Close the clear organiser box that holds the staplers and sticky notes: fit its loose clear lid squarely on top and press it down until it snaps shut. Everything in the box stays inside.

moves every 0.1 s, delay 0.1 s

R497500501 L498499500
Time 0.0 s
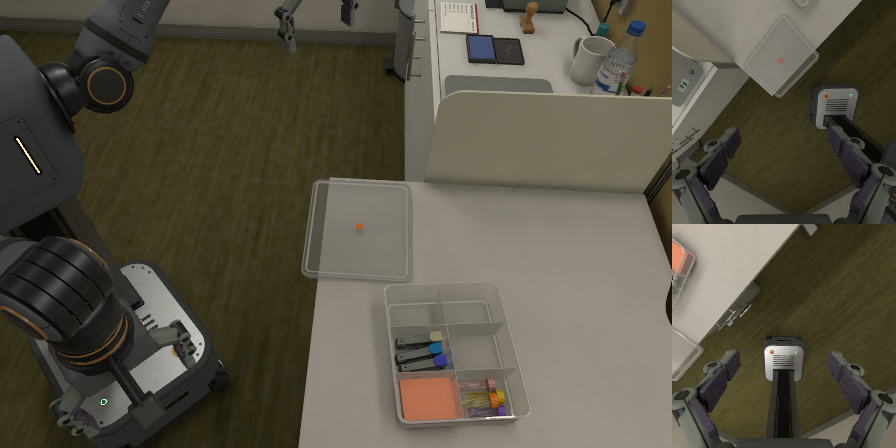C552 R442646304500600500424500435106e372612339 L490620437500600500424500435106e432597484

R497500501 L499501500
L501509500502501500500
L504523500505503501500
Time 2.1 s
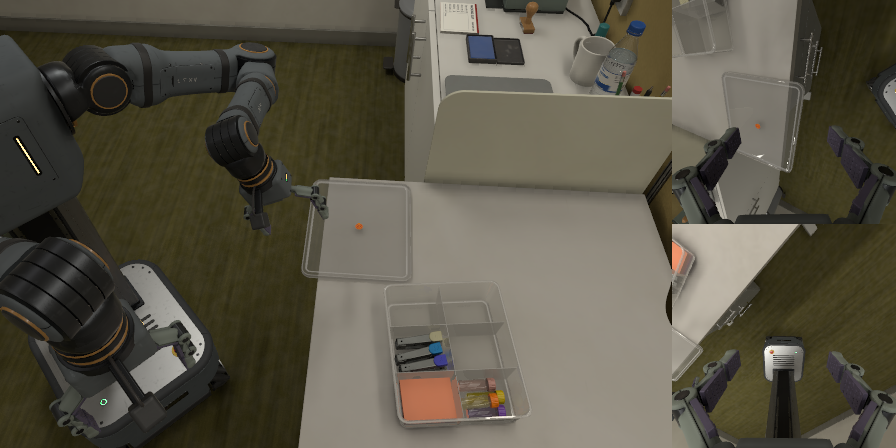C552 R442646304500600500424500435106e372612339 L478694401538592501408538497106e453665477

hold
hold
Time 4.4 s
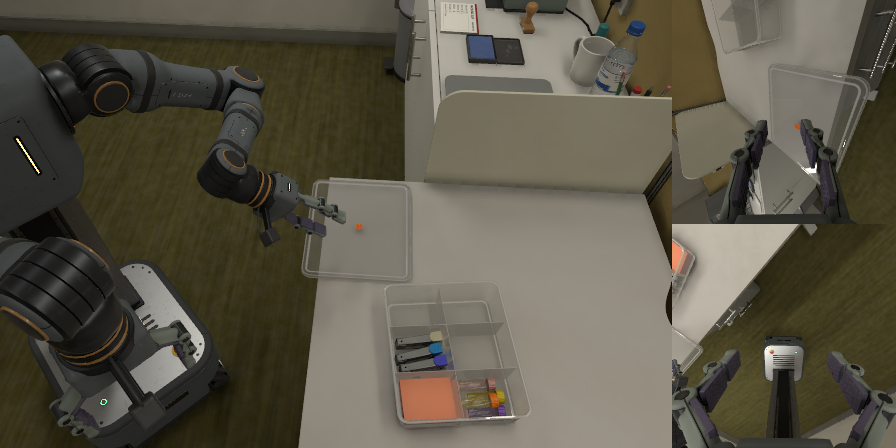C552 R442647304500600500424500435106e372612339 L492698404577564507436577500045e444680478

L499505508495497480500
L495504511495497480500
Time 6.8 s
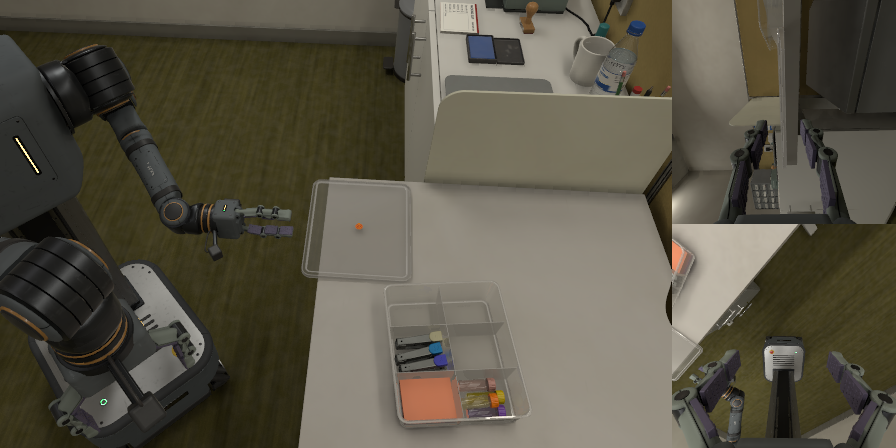C552 R442646304500600500424500435106e372613339 L468723423600500492500600500045e369692490

L499499500
hold
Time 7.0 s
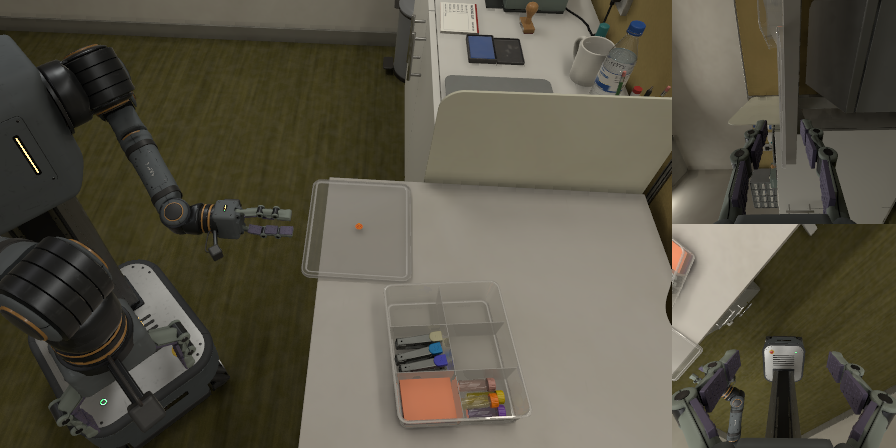C552 R442646304500600500424500435106e372613339 L468723423600500492500600500045e369692490

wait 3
L499499499
hold
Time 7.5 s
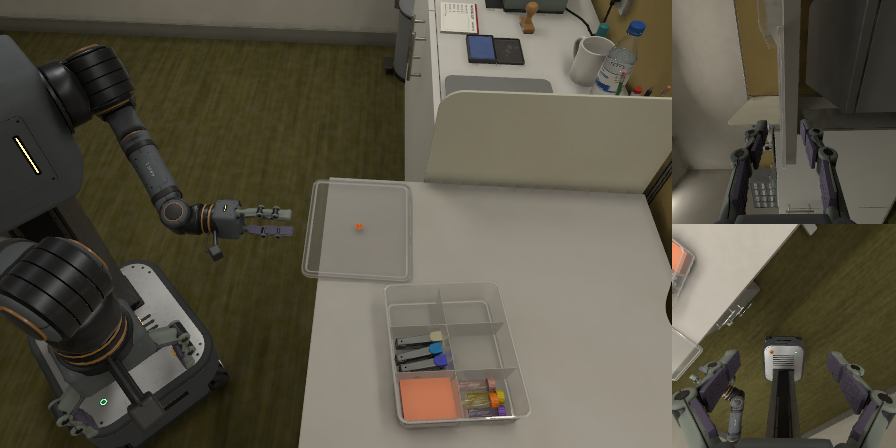C552 R442646304500600500424500435106e372613339 L468723423600500492500600500045e368692489

hold
hold
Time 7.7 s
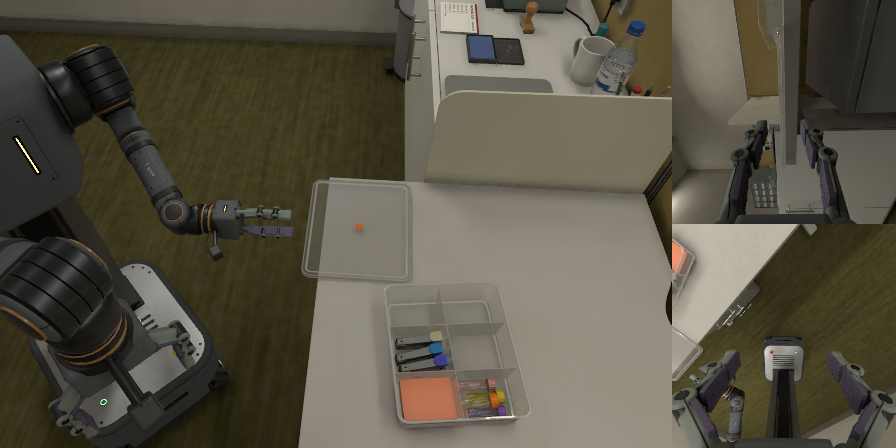C552 R442646304500600500424500435106e372613339 L468723422600500492500600500045e368693489

L501498500
L504498500500500500495
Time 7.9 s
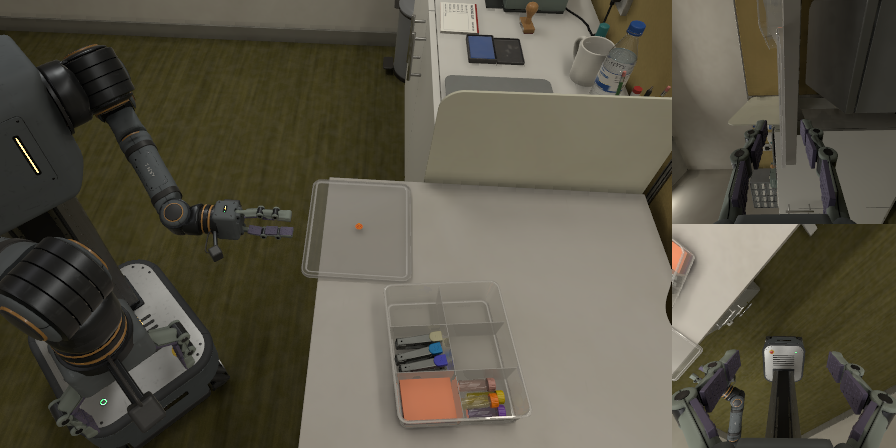C552 R442646304500600500424500435106e372613339 L468723422600500492500600500045e368693489

L508498500
L511499500500500500490
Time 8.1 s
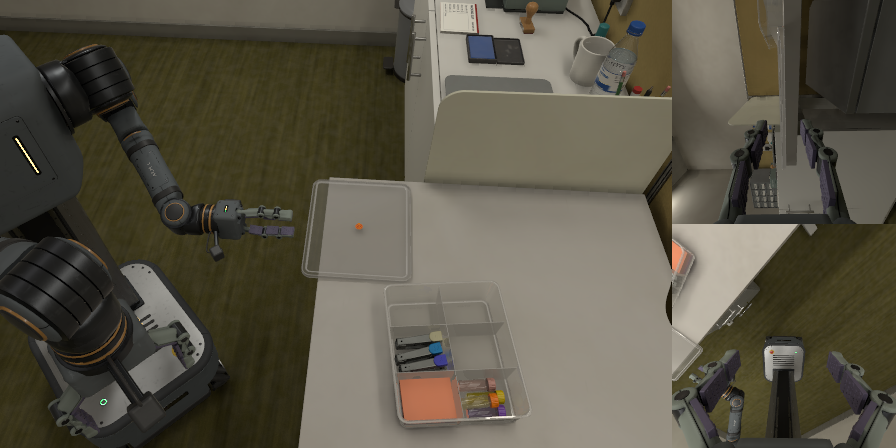C552 R442646304500600500424500435106e372613339 L469723422600500492500600500045e369693489

L514499499
L516499499501500500496
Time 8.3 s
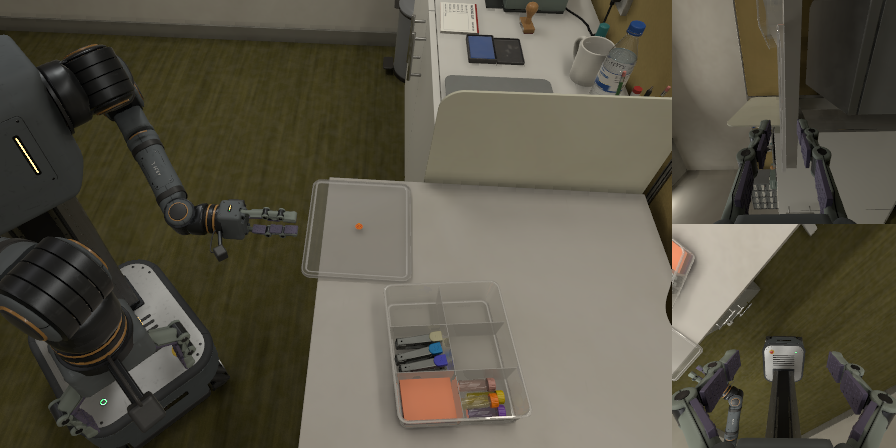C552 R442646304500600500424500435106e372613339 L471723422600500492500600500035e372693490

L518498499
L518498499500500500496
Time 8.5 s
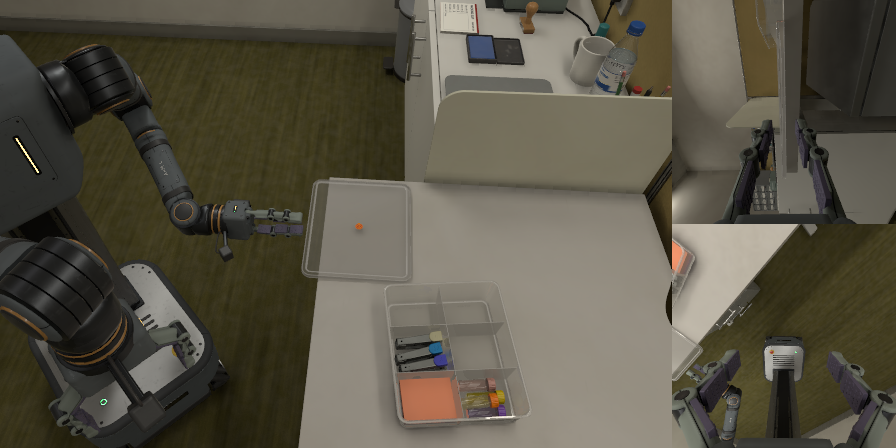C552 R442646304500600500424500435106e372613339 L474723422600500492500600500031e377694491

L517497500
L515497500
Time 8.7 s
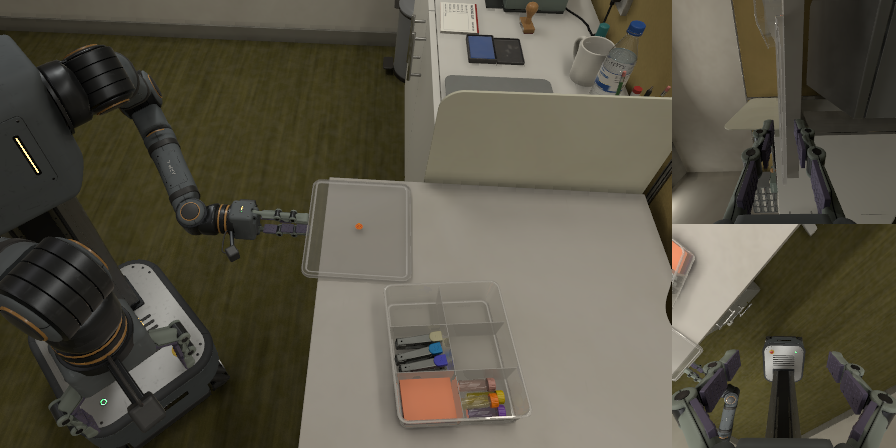C552 R442646304500600500424500435106e372613339 L478723422600500492500600500027e382694493

L511497501
L508498501
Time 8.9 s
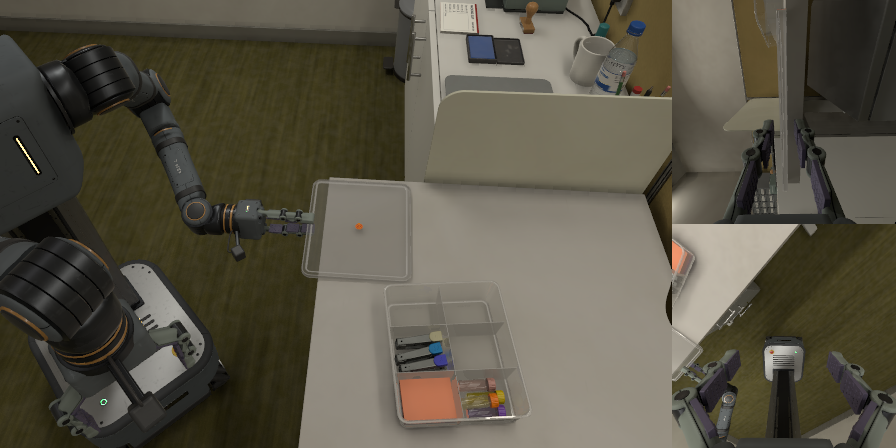C552 R442646304500600500424500435106e372613339 L480722422600500492500600500027e387693494

hold
L501499500
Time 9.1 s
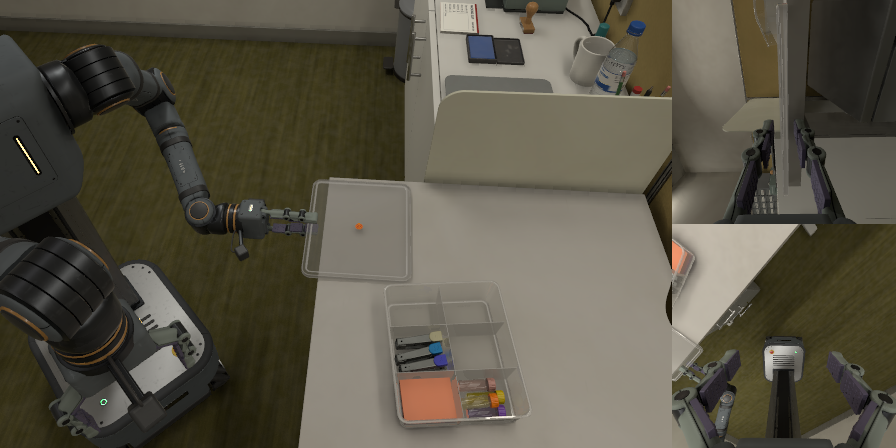C552 R442646304500600500424500435106e372613339 L482722422600500492500600500027e390693494

hold
L499499500501500499486
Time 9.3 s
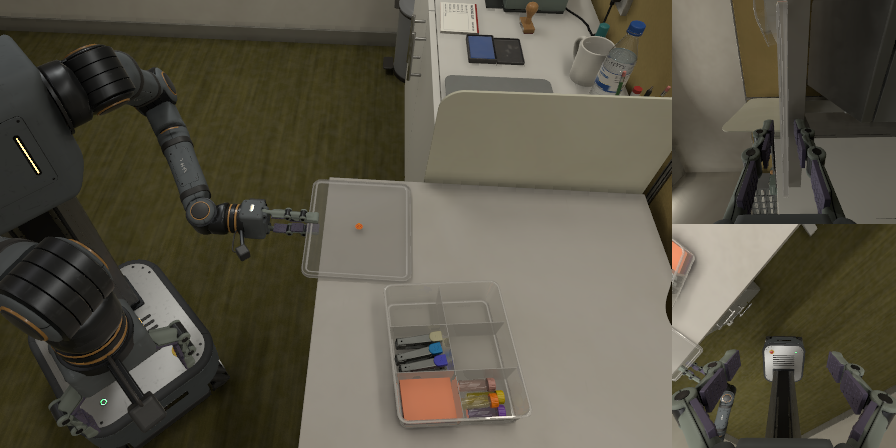C552 R442646304500600500424500435106e372613339 L482722422600500492500600500027e390693494

hold
hold
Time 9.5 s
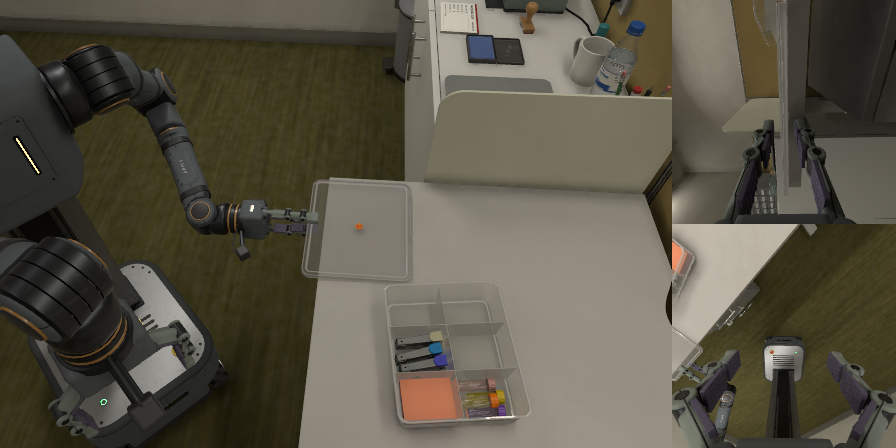C552 R442646304500600500424500435106e372613339 L482722422600500492500600500027e390693494

hold
hold
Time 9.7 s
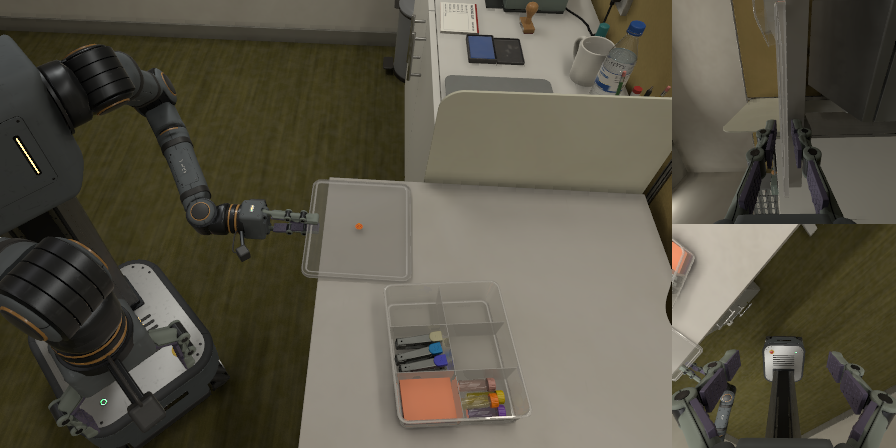C552 R442646304500600500424500435106e372613339 L482722422600500492500600501014e390693494

hold
L498499500500500500487
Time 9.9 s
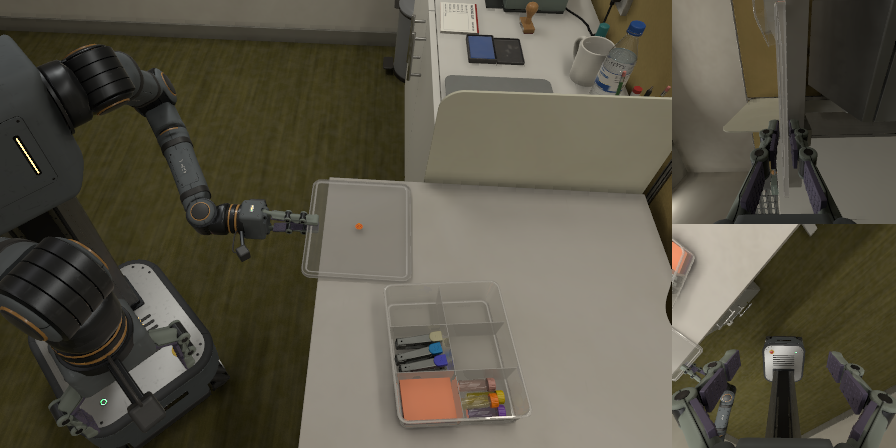C552 R442646304500600500424500435106e372613339 L482722422600500492500600501013e390693494

hold
hold
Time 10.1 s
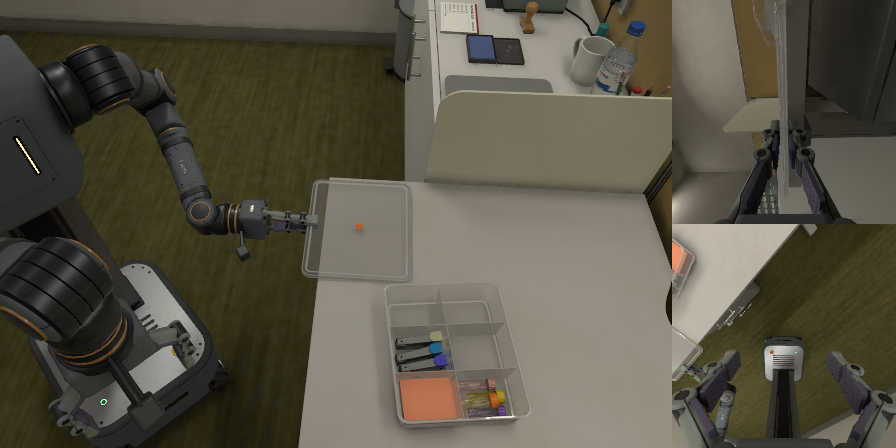C552 R442646304500600500424500435106e372613339 L482722422600500492501600501008e390693494

L499499500
hold
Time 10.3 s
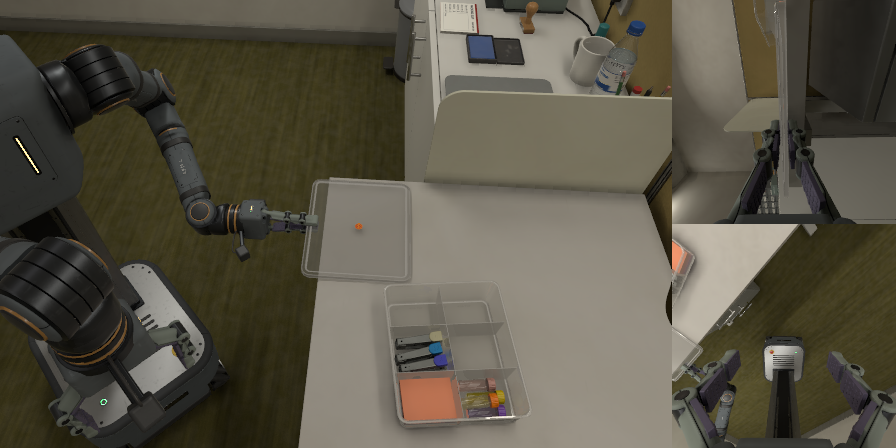C552 R442646304500600500424500435106e372613339 L482722422600499492501600500008e390693494

L499499500500500501500
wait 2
L499497500
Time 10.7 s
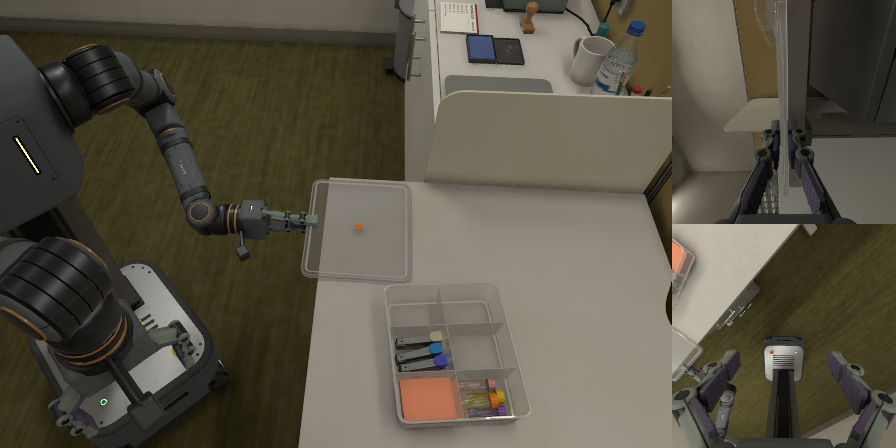C552 R442646304500600500424500435106e372613339 L482722422600499492501600500008e390693494

L500493500
L500487500
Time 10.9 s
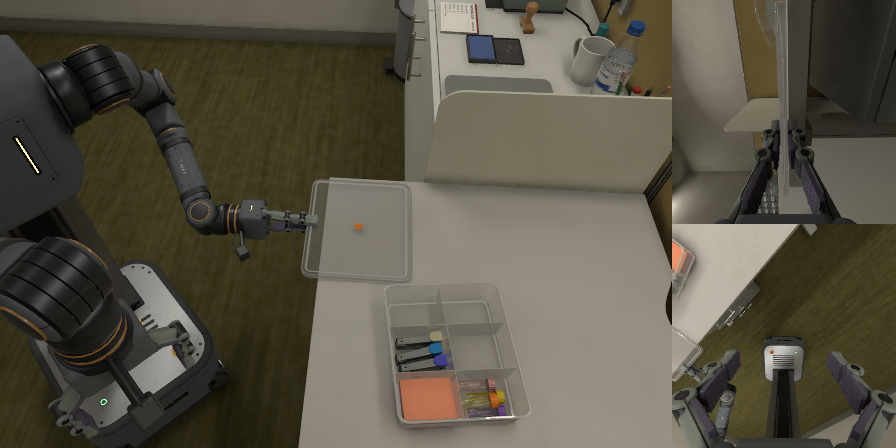C552 R442646304500600500424500435106e372613339 L482722422600499492501600500007e390693494

L500482500
L501477500
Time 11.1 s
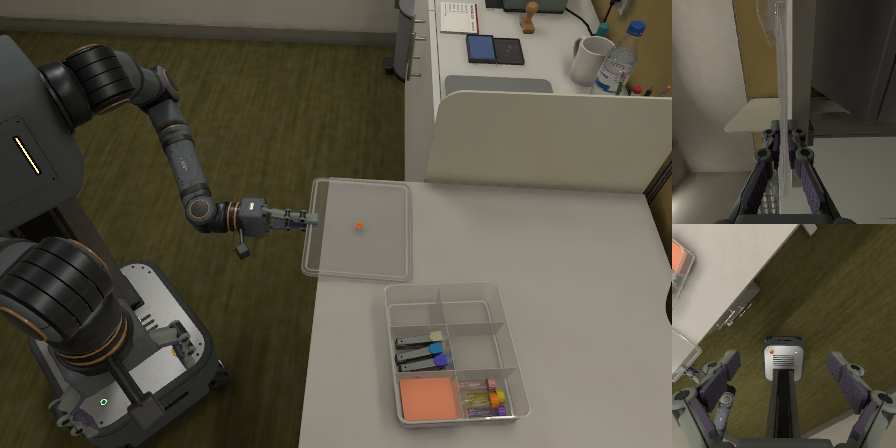C552 R442647304500600500424500435106e372613339 L482720422600500492500600500007e392692495

L502474500
L503474499
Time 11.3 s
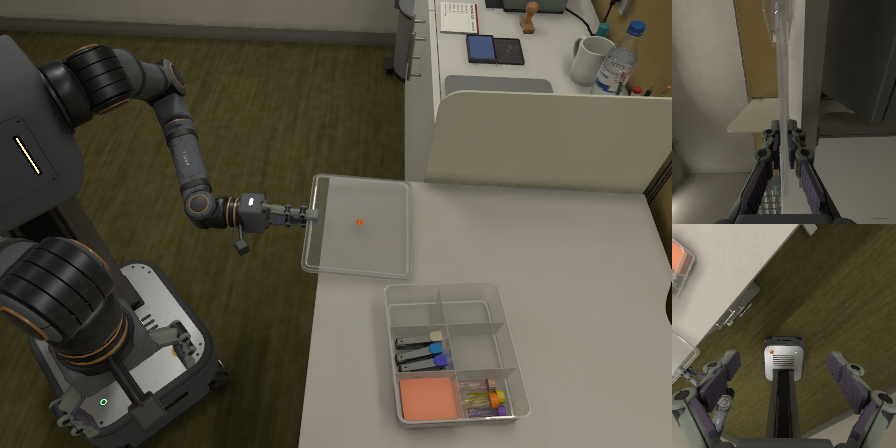C552 R442646304500600500424500435106e372613339 L483716422600501492499600500007e396689497

L504474499
L505475497500499499500
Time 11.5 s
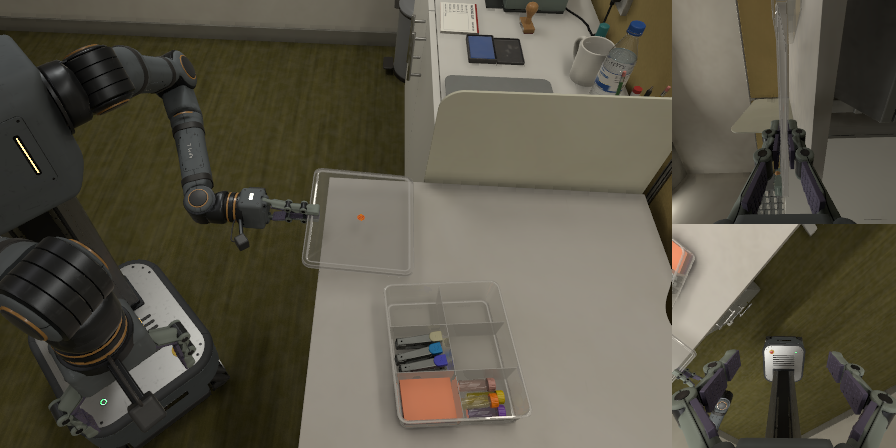C552 R442646304500600500424500435106e372613339 L483712422600501492499600500007e402685500

L507475496
L511475494
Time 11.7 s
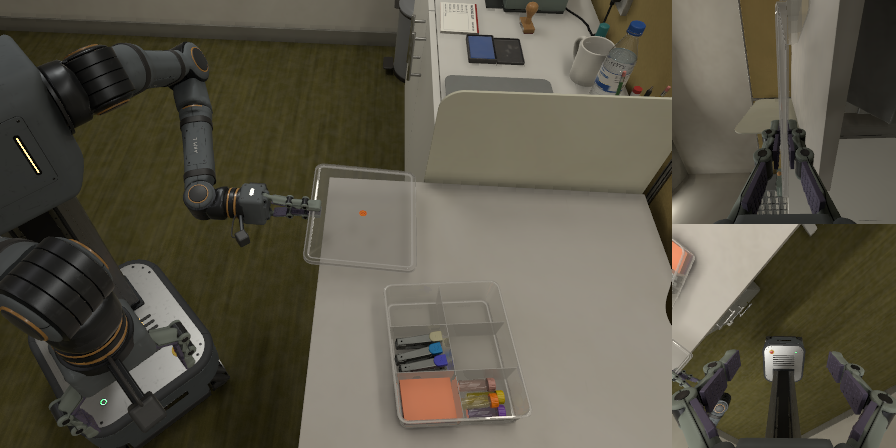C552 R442646304500600500424500435106e372613339 L484708421600501492499600501007e410681501

L513475493500499499500
L514477493
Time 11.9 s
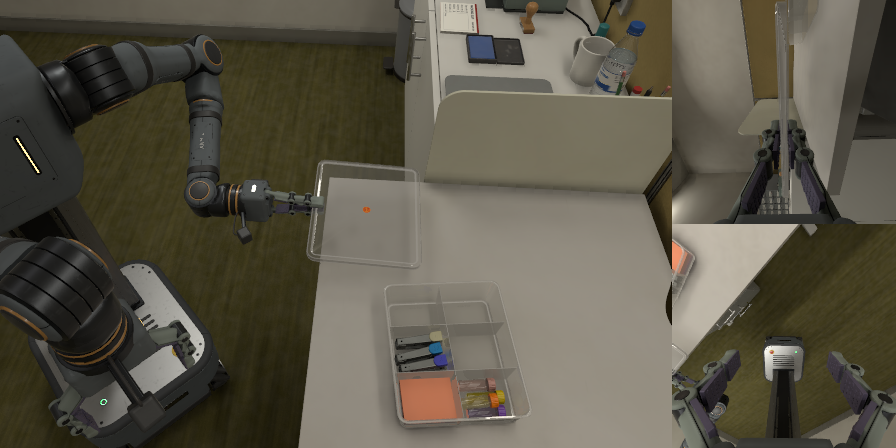C552 R442646304500600500424500435106e372613339 L486704420600501492499600501007e419676501

L513480494500498499500
L511484495
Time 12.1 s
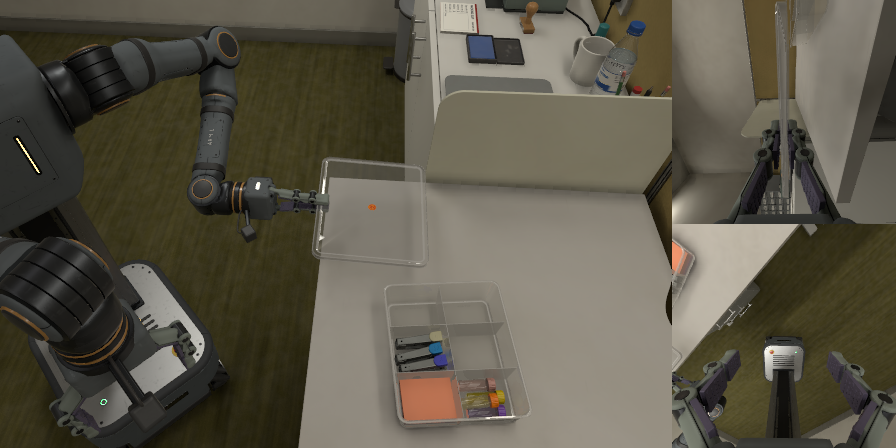C552 R442646304500600500424500435106e372612339 L489701419600501493499600501007e429669498

L508488497
L504491498
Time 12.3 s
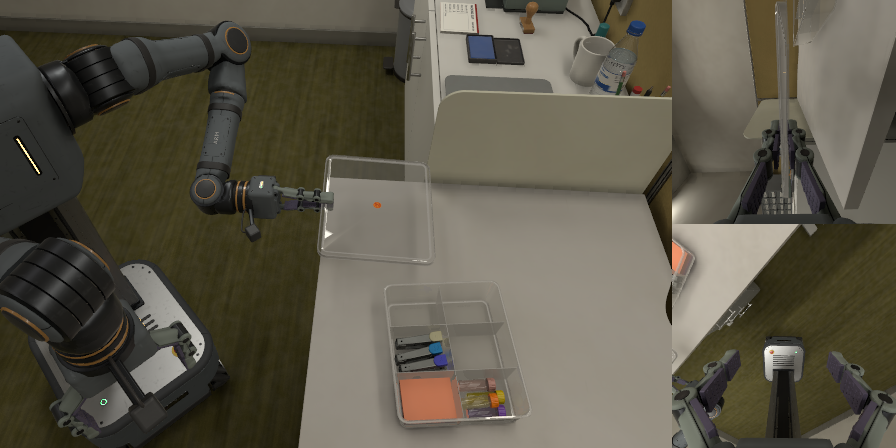C552 R442646303500600500424500435106e372612339 L491698418600500494500600501007e436665496

hold
hold
